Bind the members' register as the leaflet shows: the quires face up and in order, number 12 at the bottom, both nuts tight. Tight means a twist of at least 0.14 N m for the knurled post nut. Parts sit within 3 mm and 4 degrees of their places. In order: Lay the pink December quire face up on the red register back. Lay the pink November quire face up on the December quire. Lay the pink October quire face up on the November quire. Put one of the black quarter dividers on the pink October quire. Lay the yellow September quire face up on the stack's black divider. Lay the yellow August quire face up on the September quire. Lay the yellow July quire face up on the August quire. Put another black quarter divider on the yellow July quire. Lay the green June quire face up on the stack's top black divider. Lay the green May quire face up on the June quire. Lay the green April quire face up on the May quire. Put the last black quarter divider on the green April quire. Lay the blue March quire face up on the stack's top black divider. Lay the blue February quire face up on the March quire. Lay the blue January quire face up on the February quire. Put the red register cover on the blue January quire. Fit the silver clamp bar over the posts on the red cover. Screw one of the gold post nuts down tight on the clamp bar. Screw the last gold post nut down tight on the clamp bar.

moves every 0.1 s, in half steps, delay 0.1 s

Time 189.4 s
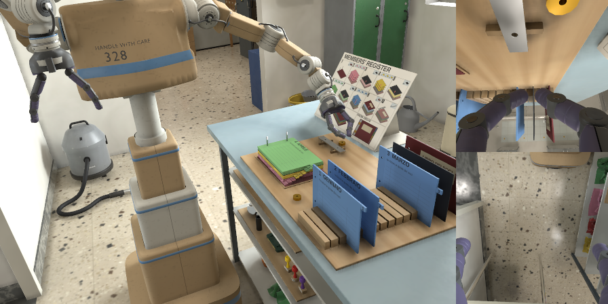C527 R398573464500600500594500533126t500426646i500574647e363503505 L594651553525564427595500532007t500511646i500488646e539576636

B518500500
B525500500
L499496499 B532499500
B536499500
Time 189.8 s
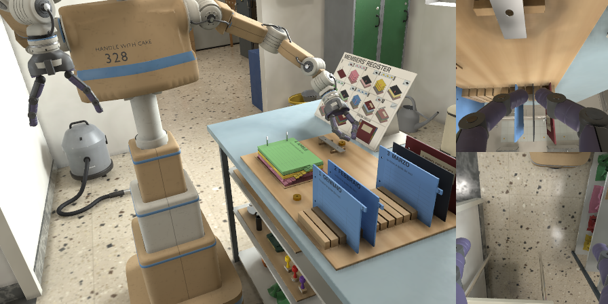C527 R401573456500600500594500533126t500426646i500574647e366503499 L597651545525564427595500532007t500511646i500488646e541576629

B540500500
B543500500
B543499501
B544499501
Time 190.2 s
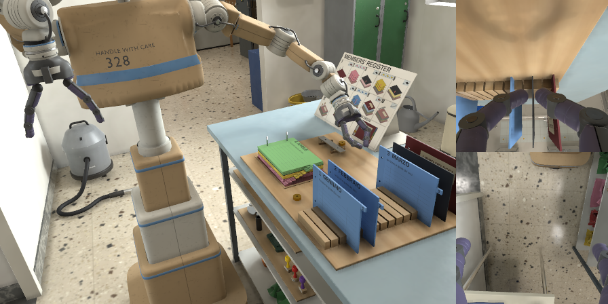C527 R407573439500600500594500533126t500426646i500574647e371503483 L603651529525564427595500532007t500511646i500488646e546576613

B541499500
B538499500
B533500500
B527500500
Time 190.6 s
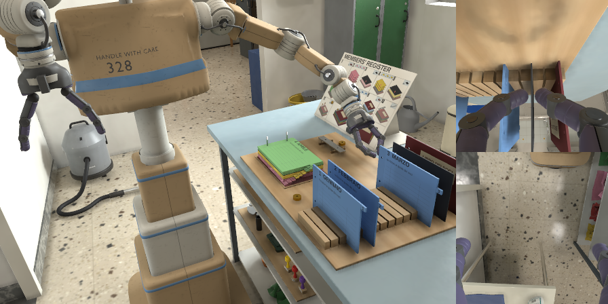C527 R413574421500600500594500533126t500426646i500574647e377503464 L608651512525564427595500532007t500511646i500488646e553576594

B521500500
B512500500
hold
hold
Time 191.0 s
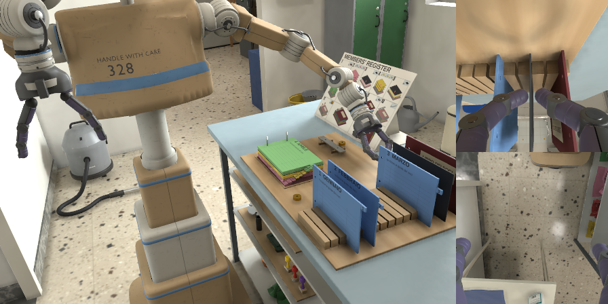C527 R415573416500600500594500533126t500426646i500574647e378503458 L611651506525564427595500532007t500511646i500488646e554576589

L496494502
L498494487
L501494473
L505494469
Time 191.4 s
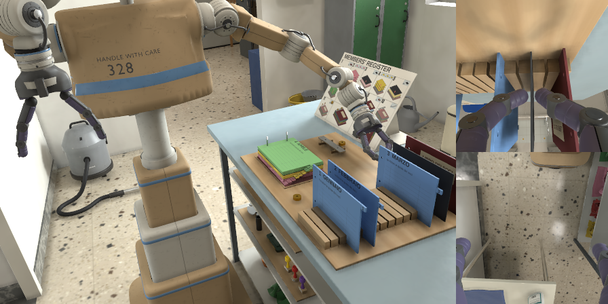C527 R415573417500600500594500533126t500426646i500574647e379503458 L611650505525564427595500532007t500511646i500488646e555576588

L503494473
L504494479
L502494480
L504496484
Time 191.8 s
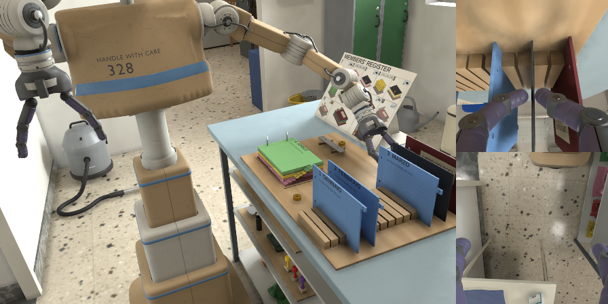C527 R415573416500600500594500533126t500426646i500574647e379503458 L612650499525564427595500532007t500511646i500488646e556578583

L502496489
hold
L496494499
hold
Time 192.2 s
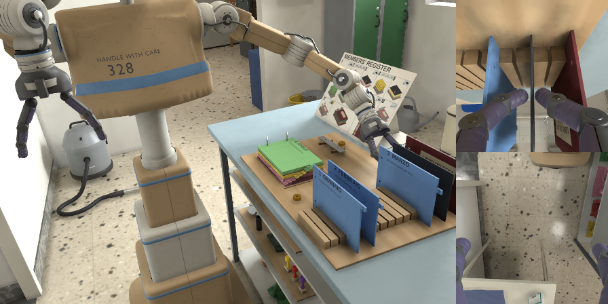C527 R415573416500600500594500533126t500426646i500574647e379503458 L613650497525564427595500532007t500511646i500488646e556579580

hold
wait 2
Lt500496500i500504500
hold
Lt500496500i500504500
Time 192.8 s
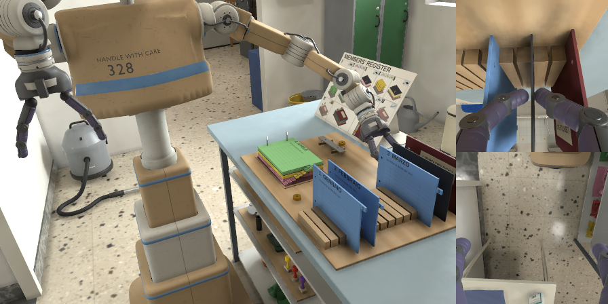C527 R415573416500600500594500533126t500426646i500574647e379503458 L613650497525564427595500532003t500510646i500490646e556578580

Lt500501500i500504500
L496484504t500499500i500501500
L496462507501502501500t500488495i500516492
L496434507t500477487i500530480
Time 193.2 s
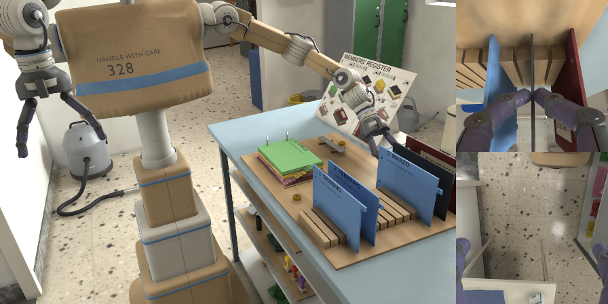C527 R415573416500600500594500533126t500426646i500574647e379503458 L613648497525564427595500532000t500509646i500492647e556578580

L495414509500500500500t500471480i500540469
L495400511t500472481
L493392513t500473482
L493392510e504450528
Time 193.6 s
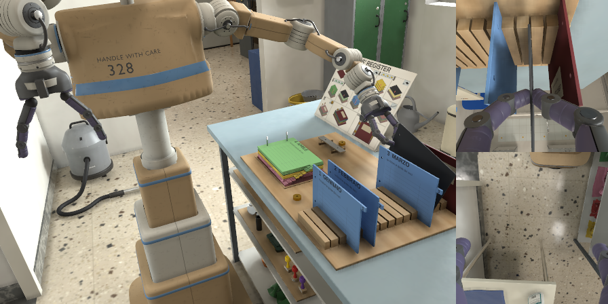C527 R415573417500600500594500533126t500426646i500574647e379503458 L613630499525565428595500532000t500505645i500493645e559566588

L492400509
L495414509
L496434507
L497452506
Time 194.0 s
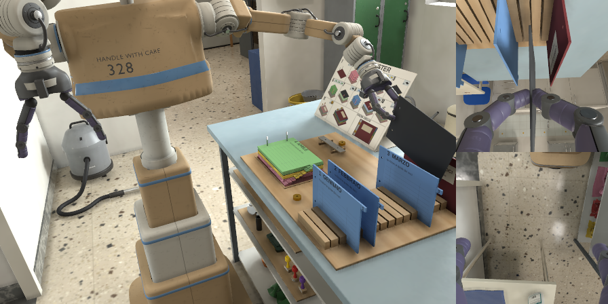C527 R415573417500600500594500533126t500426646i500574647e379503458 L612612500525565428595500532000t500505645i500493645e559559593

hold
hold
hold
hold
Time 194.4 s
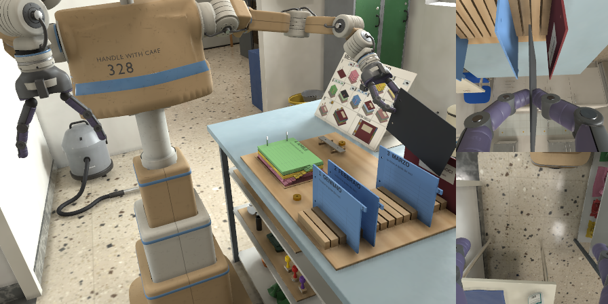C527 R415573417500600500594500533126t500426646i500574647e379503458 L612608500524565428595500532000t500505645i500493645e559559594

B493500500
B480500500
B466500500
B454500500
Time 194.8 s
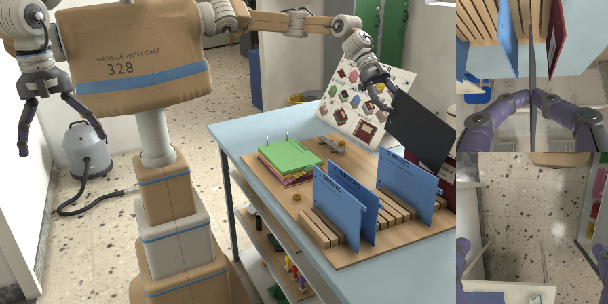C527 R413574420499600500594500533126t500426646i500574647e377503462 L611609504524565428595500532000t500505645i500493645e558559597

B445500500
B439500500
B439500500
L497496497 B442500501
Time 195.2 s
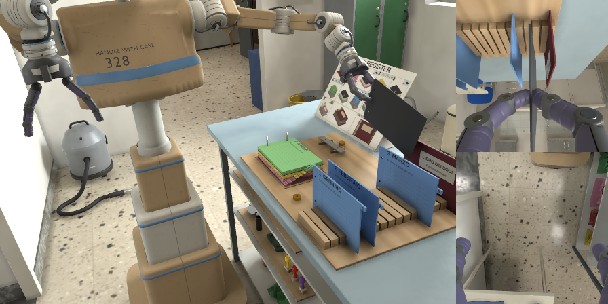C527 R405573444500600500594500533126t500426646i500574647e369503482 L602608528524564427595500532000t500505645i500493645e550559619

B448500501
B458500500
B472500500
B487500500
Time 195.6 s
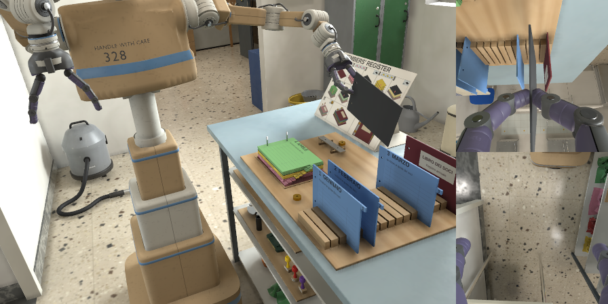C527 R398573463500600500594500533126t500426646i500574647e364503502 L595608547524564427595500532000t500505645i500493645e543559638

hold
hold
hold
hold
